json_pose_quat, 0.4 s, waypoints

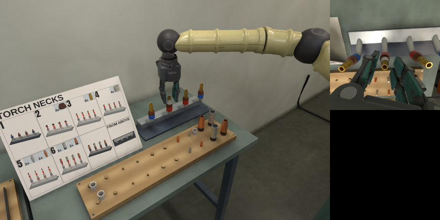R 809 144 131, 0 0 -100, -12 -99 0, 36. Camera 55 452 643, 76 -29 -58, -37 -93 -2
{"arm": {"position": [0.809, 0.144, 0.131], "rotation": [0.001, -0.998, 0.058, 0.002], "gripper": 0.036}}

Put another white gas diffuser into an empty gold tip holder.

{"arm": {"position": [0.791, 0.172, 0.171]}}
